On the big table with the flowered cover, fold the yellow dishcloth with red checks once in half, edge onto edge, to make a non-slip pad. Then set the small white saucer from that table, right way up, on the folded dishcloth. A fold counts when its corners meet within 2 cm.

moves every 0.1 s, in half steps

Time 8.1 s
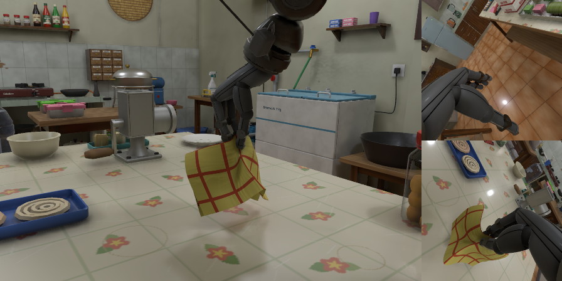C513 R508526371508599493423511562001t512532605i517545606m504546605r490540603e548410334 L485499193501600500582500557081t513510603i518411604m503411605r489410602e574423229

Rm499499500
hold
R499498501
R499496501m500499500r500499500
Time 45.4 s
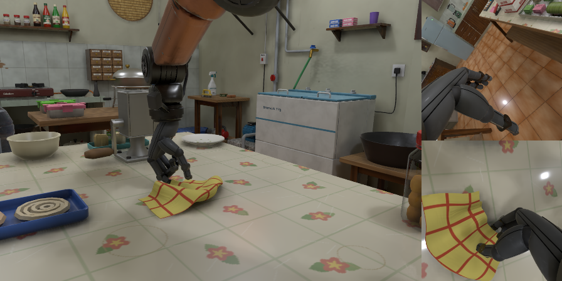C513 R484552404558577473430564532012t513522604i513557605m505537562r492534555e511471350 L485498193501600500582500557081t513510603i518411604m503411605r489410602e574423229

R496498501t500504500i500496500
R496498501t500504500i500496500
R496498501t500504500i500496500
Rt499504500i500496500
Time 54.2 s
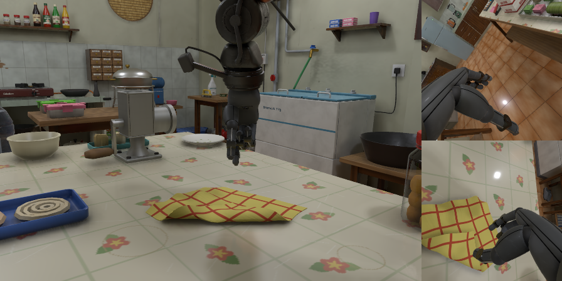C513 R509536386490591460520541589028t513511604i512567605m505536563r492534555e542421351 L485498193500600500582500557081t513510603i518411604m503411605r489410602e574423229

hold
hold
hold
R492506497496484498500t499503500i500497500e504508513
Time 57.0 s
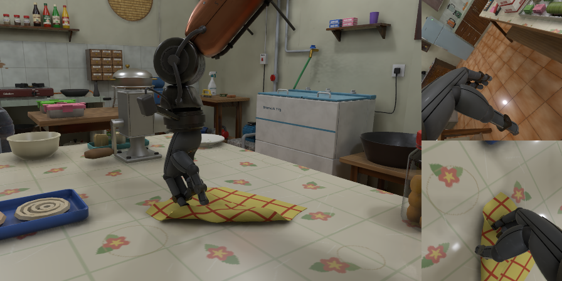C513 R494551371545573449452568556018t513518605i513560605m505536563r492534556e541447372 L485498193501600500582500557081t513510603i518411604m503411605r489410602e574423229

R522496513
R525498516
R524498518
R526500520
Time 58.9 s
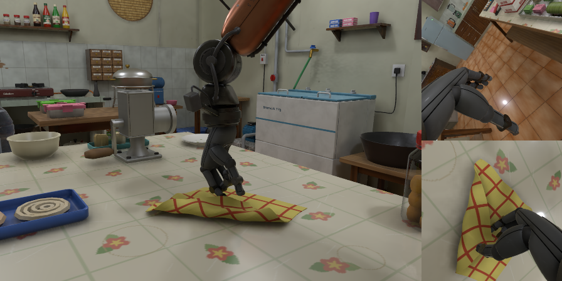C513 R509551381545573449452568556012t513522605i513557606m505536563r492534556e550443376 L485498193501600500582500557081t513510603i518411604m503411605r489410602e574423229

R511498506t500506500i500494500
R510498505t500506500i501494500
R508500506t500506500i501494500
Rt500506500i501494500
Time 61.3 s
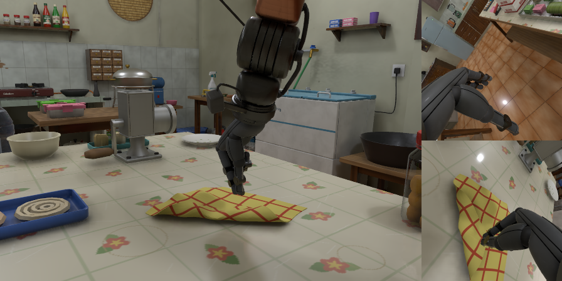C513 R509546377511597478457525587000t511534605i514543605m505537559r492534552e542424353 L485498193501600500582500557081t513510603i518411604m503411605r489410602e574423229

R493490466534534508500t501504498e477500480
R494488457539542508500i501497499
R494490457539544508500t501502499i500501500
R495494459538544506500t501503499m500500501r500500501
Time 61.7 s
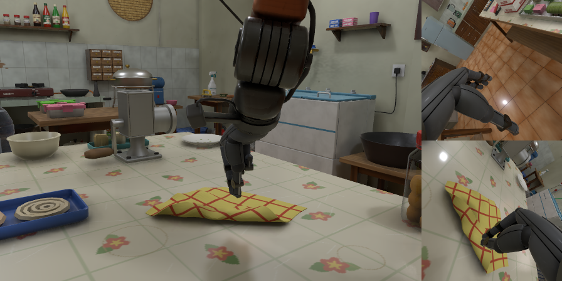C513 R508543369502600502483498599000t511533605i515541605m505537561r492534554e535426349 L485499193501600500582500557081t513510603i518411604m503411605r489410602e574423229

R495496459538544506500t501504499i500501500
R493504453537544502500
R490514450531544496500
R490522450526544493500
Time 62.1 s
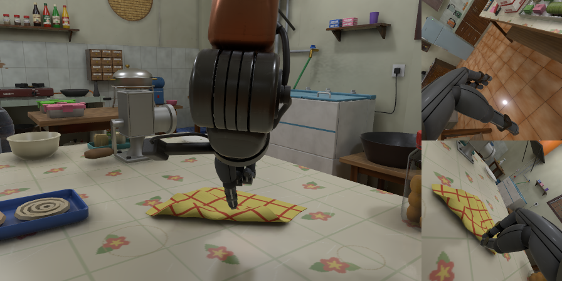C513 R506544361504597525512475596000t511533605i515541605m505537561r492534555e520437342 L485498193500600500582500557081t513510603i518411604m503411605r489410602e574423229

R490526450523542493500
R491524457522536494500e453570475
R493520466517530495500e466558480
R497512481510518496500
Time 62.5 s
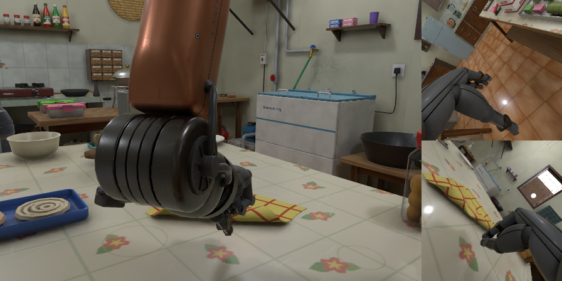C513 R504549351518591538539458582000t511533605i515541605m505537561r492534555e509451336 L485499193501600500582500557081t513510603i518411604m503411605r489410602e574423229

hold
Rt501503499
hold
hold
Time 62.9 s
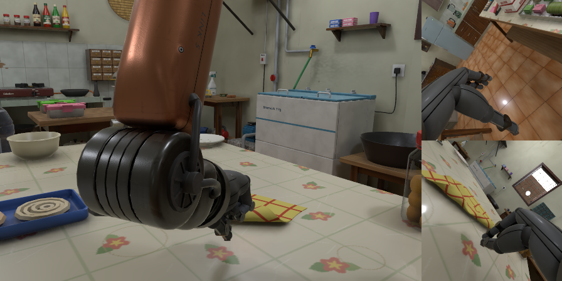C513 R504550350520590539541456580000t511533605i515541605m505537561r492534555e508453335 L485498193501600500582500557081t513510603i518411604m503411605r489410602e574423229

Rt501504499
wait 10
R501500499
hold
hold
hold
Rr500500499
Rm500500499
hold
hold
Rt501505498i501499499
Rm500500499r500500499
Rt500504499i500500499
Rt501503499i500501500
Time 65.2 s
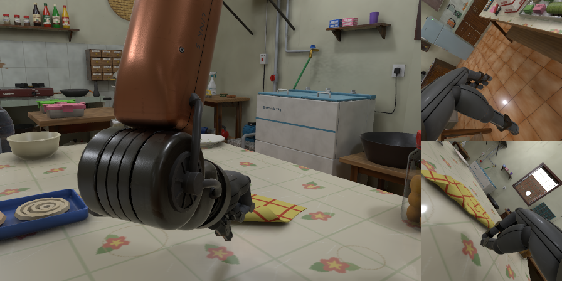C513 R504550350520590539541456580000t511533604i516541605m505537560r492534553e508453335 L485498193501600500582500557081t513510603i518411604m503411605r489410602e574423229

Rm500500501r500500501
Rt501503499i500502500
hold
hold
Rt501504499i500501500
hold
hold
hold
hold
Rt501503499
hold
hold
hold
hold
Rt501504499
hold
hold
hold
hold
hold
hold
hold
hold
hold
hold
hold
hold
hold
Ri500501500
Rm500500499r500500499
hold
hold
hold
hold
Rt500503499
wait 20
Ri500501500
hold
hold
hold
hold
hold
Rm500500501
Rr500500501
hold
hold
hold
hold
hold
hold
hold
hold
hold
hold
Rt501504499
hold
R501496501499502501500t501503499i500502500
R504488504491504505500t501497500i500507502
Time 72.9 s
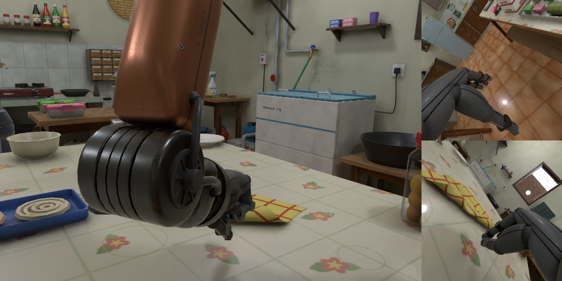C513 R504550350520590538542457580000t511533604i516541605m505537561r492534554e509452335 L485499193501600500582499557081t513510603i518411604m503411605r489410602e574423229

R509480508484508509500t501488500i499516502m500500501r500500501
R513472512478512514500t501483500i499522501m500500502
R516466515473514518500i497519500r500500501
R517466519469514520500t500492500i498509498
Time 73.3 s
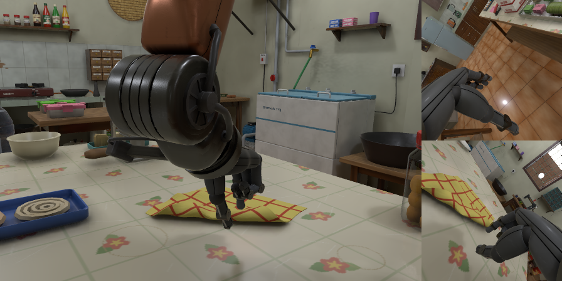C513 R507544352513597523551474582017t512519605i514560607m505537562r492534555e517441341 L485499193501600500582499557081t513510603i518411604m503411605r489410602e574423229

R519470521469514520500t500498500
R519476521472516520500i499499499
R520480522473516521500
R521486527475516523500
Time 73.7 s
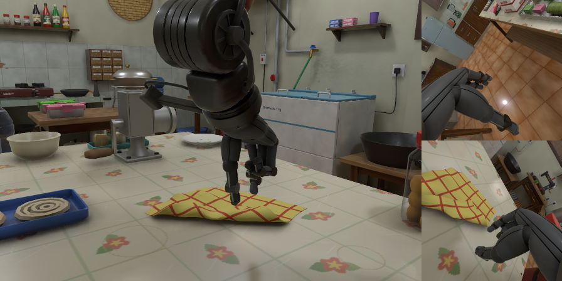C513 R511539356496600498563504577021t512517605i513562606m505537563r492534555e531427346 L485499193501600500582499557081t513510603i518411604m503411605r489410602e574423229

R524492530476516524500t500501500i500499500
R524496532476518524500
R525498534476518524500
R525502534476516524500
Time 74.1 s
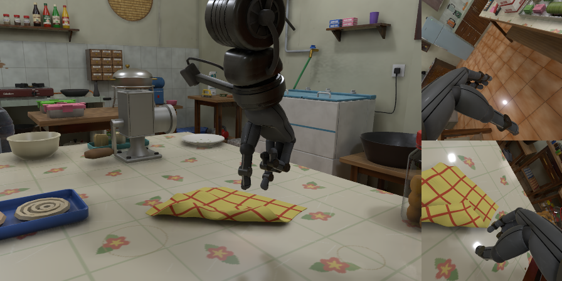C513 R515538362480597484569526567020t512517605i513561606m505537563r492534555e542420349 L485498193501600500582499557081t513510603i518411604m503411605r489410602e574423229

R524502532476516524500
R522504531476518524500
R521508529477518526500
R520514528479516524500
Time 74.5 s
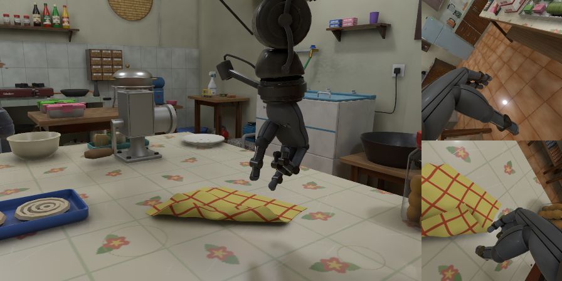C513 R519539368460587472570549552019t512517605i513561606m505537563r492534555e550418352 L485498193501600500582499557081t513510603i518411604m503411605r489410602e574423229

R518524527482514522500
R513536521486512520500
R508542515491508516500
R500540508492506512500t501501500
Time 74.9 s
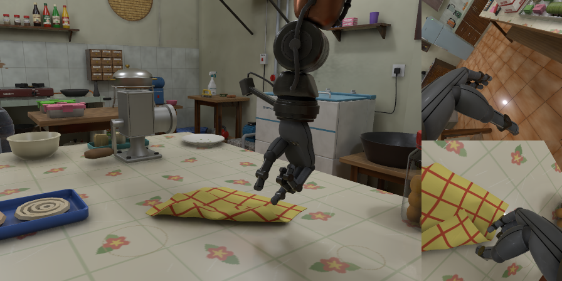C513 R522547373444576467565565539019t512517605i513561606m505537563r492534555e555423362 L485498193501600500582500557081t513510603i518411604m503411605r489410602e574423229

R493532507495506510500
R483518505497504505500
R479506503
R479500500
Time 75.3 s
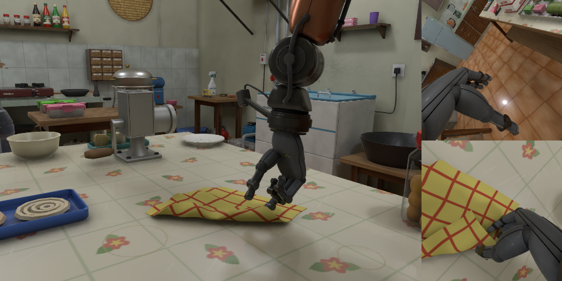C513 R518551374441573466564568536019t513518605i513561606m505537563r492534555e555428367 L485498193501600500582500557081t513510603i518411604m503411605r489410602e574423229

R479500500
R477500502e496508504
R477500502
R483500502
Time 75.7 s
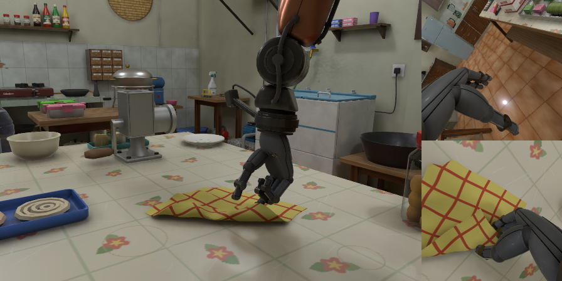C513 R513551374441573466564568536019t513518605i513561606m505537563r492534555e554430368 L485498193501600500582500557081t513510603i518411604m503411605r489410602e574423229

R486500499
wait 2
R500498500
hold
R501498501t500505500i500494500
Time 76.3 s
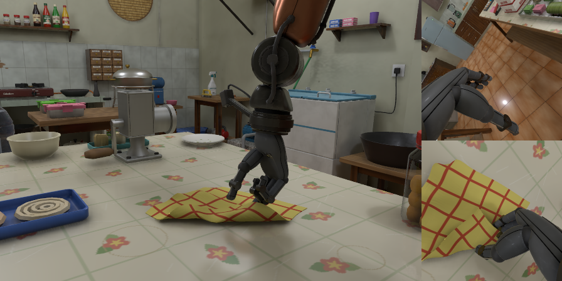C513 R511551374441573467564568536019t513518605i513561606m505537563r492534555e553430368 L485498193501600500582500557081t513510603i518411604m503411605r489410602e574423229

hold
R504500502t500505500i500493500
Rt499504500i500493500
R504500502t500504500i501493500
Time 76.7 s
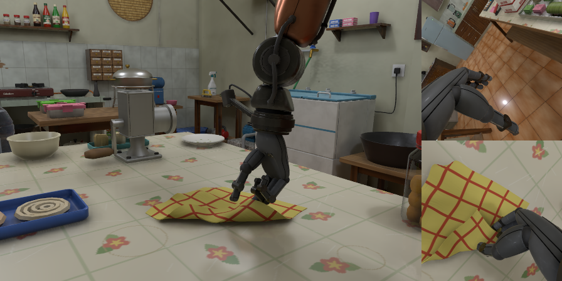C513 R512551375441573467564568536009t513524605i513554606m505537563r492534555e553430368 L485498193501600500582500557081t513510603i518411604m503411605r489410602e574423229

Rt500504500i501493500
R504500502t500505500i501493500
Rt500505500i501493499
R504498502t500505500i501492498
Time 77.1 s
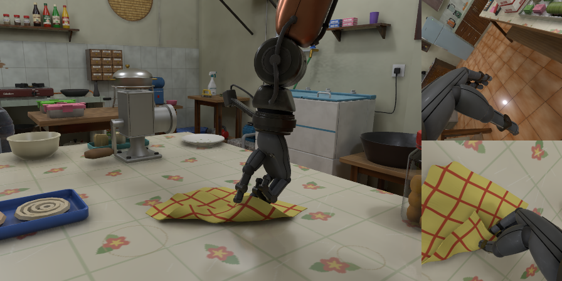C513 R513551375441573467564568536000t513529605i514546606m505537563r492534555e553430368 L485498193501600500582500557081t513510603i518411604m503411605r489410602e574423229

R504498502t500505500i501493498
R503500503t500505500i500496499
R503500503t500507500
Rt500508499i501495498
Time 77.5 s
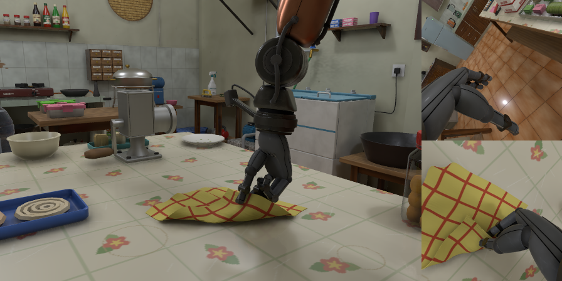C513 R513551376441573467564568536000t512531606i514544606m505537563r492534555e554430368 L485498193501600500582500557081t513510603i518411604m503411605r489410602e574423229

Rt500507498
R500498497503498497500t501512496i502488496m500500498r500500499
R500494494506494492500t502516493i503482493m500500497r500500497
R499490493509492486500t502518493i503481492
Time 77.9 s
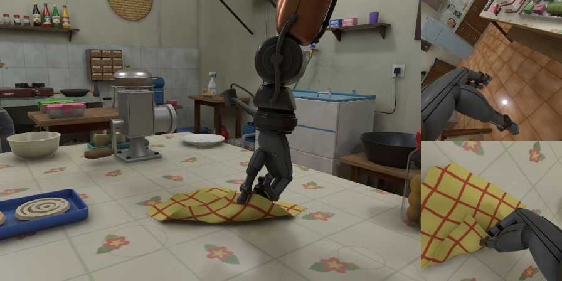C513 R514550375443575467565566539000t513532606i514543606m505537561r492534554e552429366 L485498193500600500582500557081t513510603i518411604m503411605r489410602e574423229

R498488491511490482500m500500497
R498486491514488480500r500500498
R499486490515488478500m500500497r500500498
R498484489515488478500r500500498
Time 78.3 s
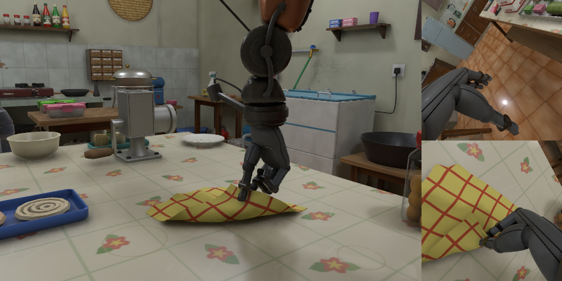C513 R513548373457586471569552550000t513531606i514543605m505537558r492534551e545426359 L485498193501600500582500557081t513510603i518411604m503411605r489410602e574423229

R498486489514488480500m500500497r500500498
R498488491514490482500r500500498
R498490491512490484500m500500498r500501498
R499492496508494488500m500500498
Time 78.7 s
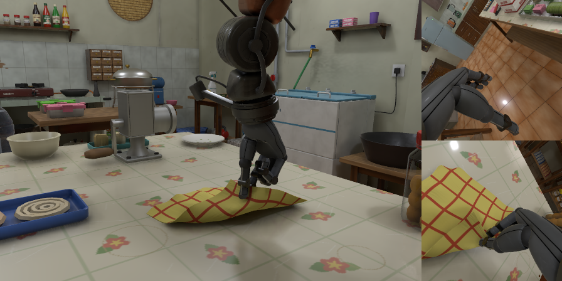C513 R513545371472593477571536560000t513531606i514542605m505537555r492534549e540425354 L485498193501600500582500557081t513510603i518411604m503411605r489410602e574423229

Rr500501499
Rm500501498r500501499
hold
Rr500501499
hold
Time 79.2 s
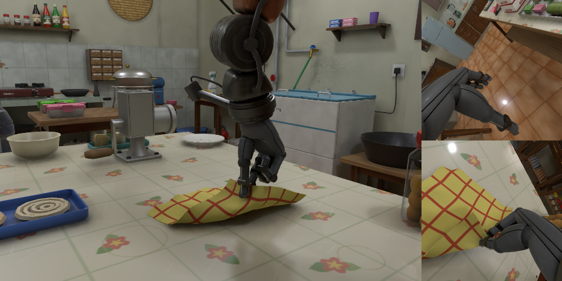C513 R513545371474594478572534561000t513531606i514542605m505538553r492536547e540425353 L485498193501600500582500557081t513510603i518411604m503411605r489410602e574423229

R499498496504494499500
R499496493509488495500
R499496487515484489500
R499496484518480487500
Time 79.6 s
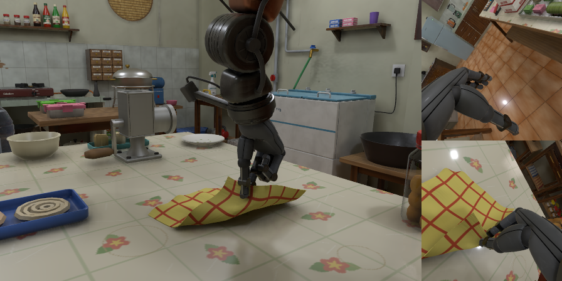C513 R513545370480596482568527568000t513531606i514542605m505538552r492536547e538425351 L485498193500600500582500557081t513510603i518411604m503411605r489410602e574423229

R499494484519476485500
R499494484522476486500
R497496484522478486500
R498496483519478485500
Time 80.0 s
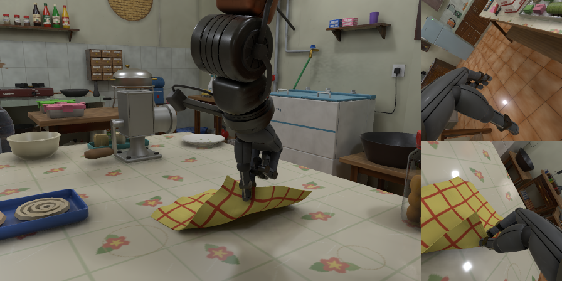C513 R513544367493600495557508582000t513531606i515542605m505538552r492536547e533426347 L485498193500600500582500557081t513510603i518411604m503411605r489410602e574423229

R499496484519476485500
R499498484521476487500
R499500484521476487500
R499502484521476487500
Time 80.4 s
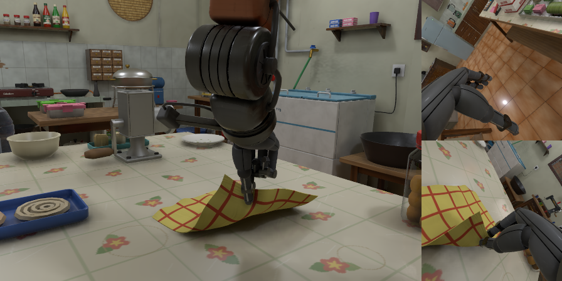C513 R513543364502600510541490591000t513531606i515542605m505538552r492536547e527429343 L485498193501600500582500557081t513510603i518411604m503411605r489410602e574423229

R500504482518474490500
R501506477514470495500
R503510476511468498500
R504514478510470499500
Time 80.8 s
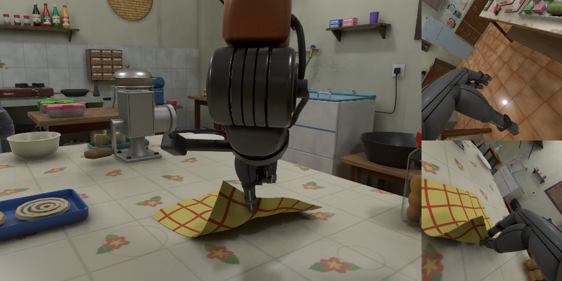C513 R513545360504598522520478595000t512531606i515542605m505538552r492536547e521433339 L485498193501600500582500557081t513510603i518411604m503411605r489410602e574423229

R503516479510468499500
R503518479510468499500
R503516479509472498500
R502512485507478499500
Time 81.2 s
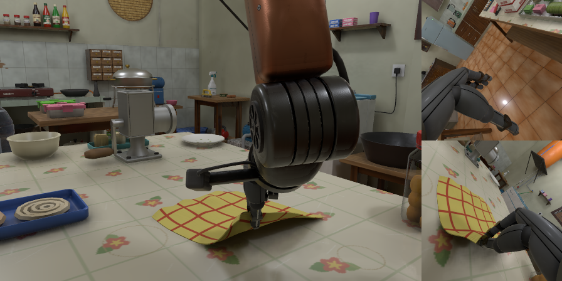C513 R513549355499596529498471596000t512531606i515542605m505538552r492536547e515439336 L485498193501600500582500557081t513510603i518411604m503411605r489410602e574423229

R502506490503486500500
hold
R500498500500500500500
hold
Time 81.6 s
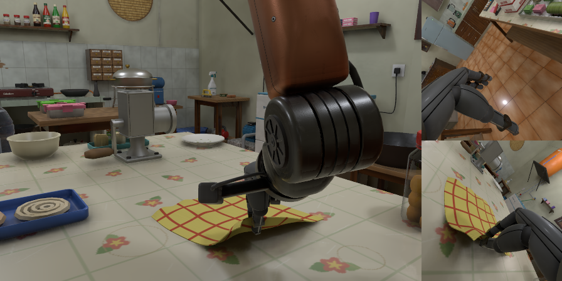C513 R514549354497595531492469595000t512531606i515542605m505538552r492536547e514441335 L485498193501600500582500557081t513510603i518411604m503411605r489410602e574423229

R500500500
hold
Rt502518493i502486494
Rt501508498i501500500m500497508r500498503
Rt500486501i500517503m499501528r500494517
Rt501472501i501536502m498528548r498511546
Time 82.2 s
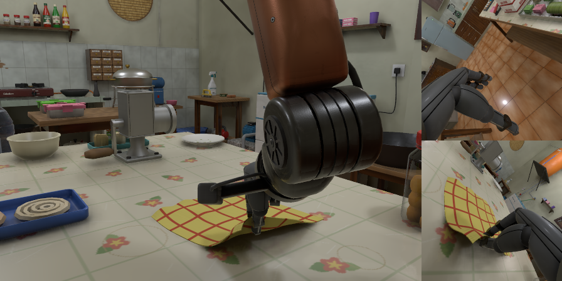C513 R513549354497595531492469595000t512531606i515546606m505534562r492533552e514441335 L485498193501600500582500557081t513510603i518411604m503411605r489410602e574423229

Rt501465499i502539499m498550543r497546552
Rt501471497m499545524r497559536
Rt500481496i502516496m500526505r499546510
Rm500513500
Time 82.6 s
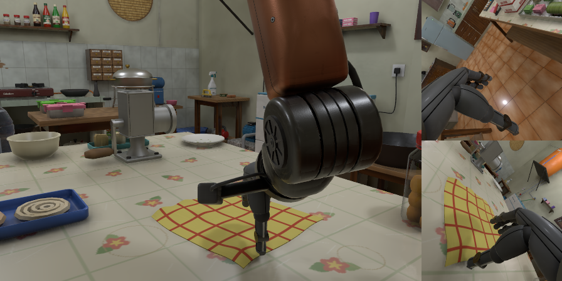C513 R513549354497595531492469595076t513494605i517584605m503582606r489583604e514441335 L485498193501600500582500557081t513510603i518411604m503411605r489410602e574423229

Rm500508500r501507498
hold
Rr500501500
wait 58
R500496503t500502501i500499501m500499500r500499500
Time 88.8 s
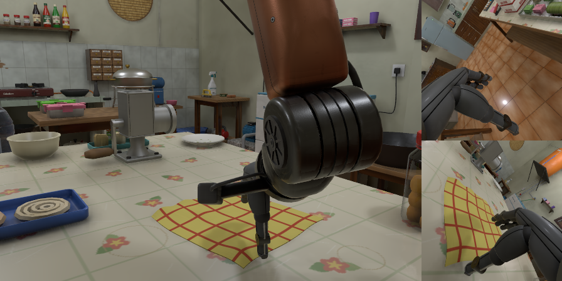C513 R513549354497595531492469595081t513490603i518589604m503589606r489590602e514441335 L485498193501600500582500557081t513510603i518411604m503411605r489410602e574423229

R496482514489498499500t500517501i500484501m500488499r500488500
R496464528475494496500r500488500
R495456545468480494500t500513500m500489500r500488500
R494456556466464492500t500502500i500499500m500497500r500492500
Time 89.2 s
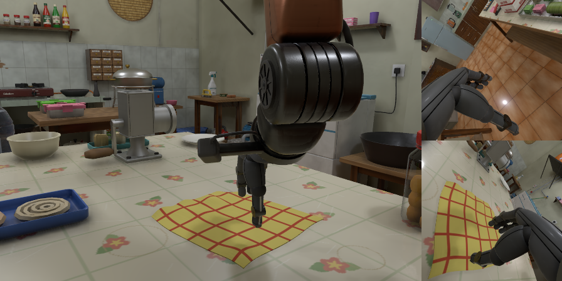C513 R512543359498599516485484598058t513505604i518573605m503578605r489578602e526428340 L485498193501600500582499557081t513510603i518411604m503411605r489410602e574423229

R495466561469448490500t501517499i500490500m500491500
R498478561477436489500t500505500i500497500m500499500
R503486557482436492500t500515498i500492499m500497500
R502488550483442493500t499493500i500504500m500499500
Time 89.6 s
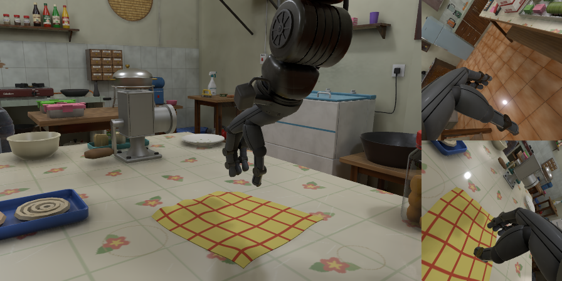C513 R512538372504600498445504583043t513515604i518568605m503573605r489573602e543417346 L485498193501600500582499557081t513510603i518411604m503411605r489410602e574423229

R502490544486448494500
R505494533490454495500
R506496524494456500500t500495500e536504535
R506498522496456501500e540508539
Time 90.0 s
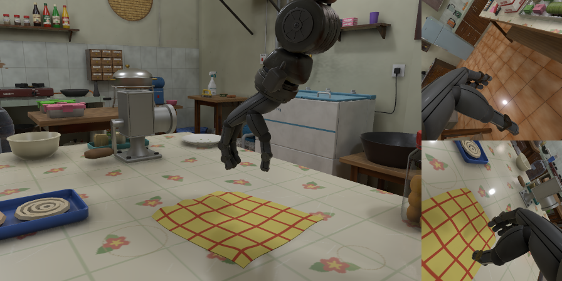C513 R513536379509599493419512558051t512508604i518571605m503572605r489573602e551417352 L485498193501600500582499557081t513510603i518411604m503411605r489410602e574423229

R507498520497456503500
R509500516498456504500
R508500515500454506500
R508500515500450506500e521514527
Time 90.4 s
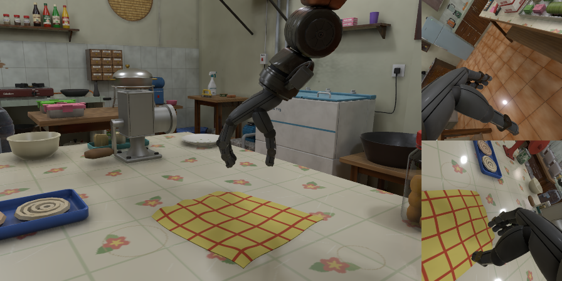C513 R515536383509599495405510528052t512507604i518571605m503572605r489573602e560419360 L485498193501600500582499557081t513510603i518411604m503411605r489410602e574423229

R509500516500446506500e499514517
R509502513500444506500e484516512
R513504515500436506500e482522516
R516504518500428508500
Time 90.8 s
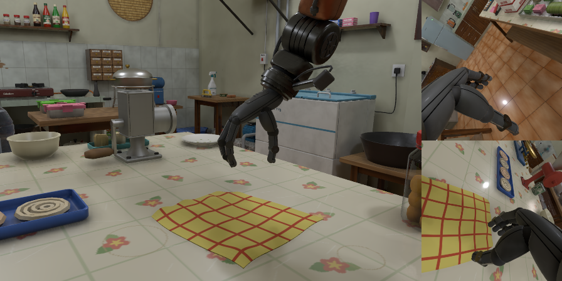C513 R516537386507600498401507492052t512507604i518571605m503572605r489573602e558423363 L485498193501600500582500557081t513510603i518411604m503411605r489410602e574423229

R519504521500426508500
R519504521500428508500
R513504518500438506500e483532523
R509502513498450504500e482526516
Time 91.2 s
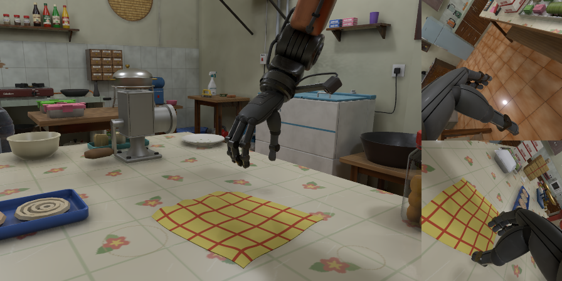C513 R520538391501600500421501438052t512507604i518572605m503572605r489573602e556430369 L485498193500600500582500557081t513510603i518411604m503411605r489410602e574423229

R507500507500470503500
hold
hold
hold
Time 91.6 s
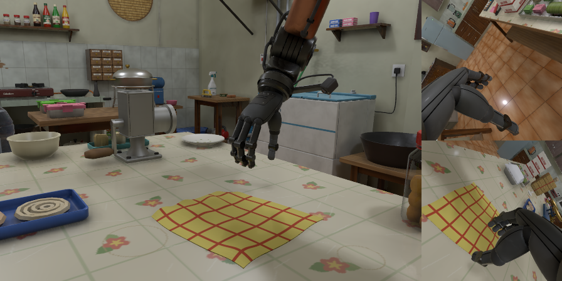C513 R521538392500600500430500428052t512507604i518572605m503572605r489573602e555432371 L485498193501600500582500557081t513510603i518411604m503411605r489410602e574423229

hold
hold
R497518494
R495538491
R494556487
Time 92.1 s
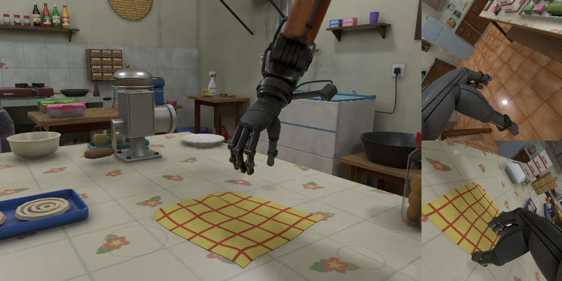C513 R520542391500600500430500429052t512507604i518572605m503572605r489573602e554435372 L485498193500600500582500557081t513510603i518411604m503411605r489410602e574423229

R494562487
R495552488500502500500
R497536494
R500524497
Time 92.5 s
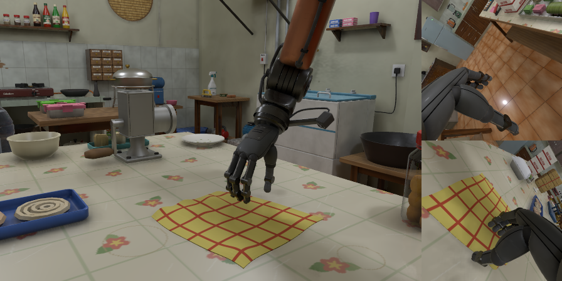C513 R519553389500600500429500429052t512507604i518572605m503572605r489573602e553442376 L485498193501600500582500557081t513510603i518411604m503411605r489410602e574423229

R500516500
R500510500
hold
R501502501
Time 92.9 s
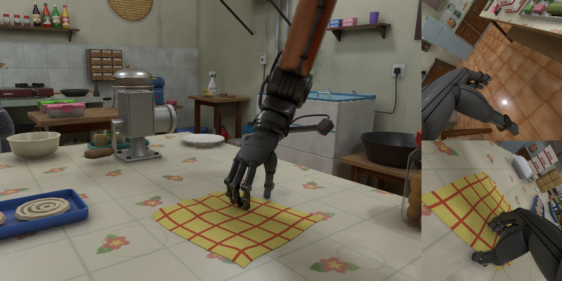C513 R519555389500600500429500429052t512507604i517571605m503571605r489573602e552444377 L485498193500600500582500557081t513510603i518411604m503411605r489410602e574423229

hold
Rt500505500i500495500m500495501r500495500
R501504501
R501506501t500505500m500495500r500495500
Rt500505500i500495500m500495500r500495500
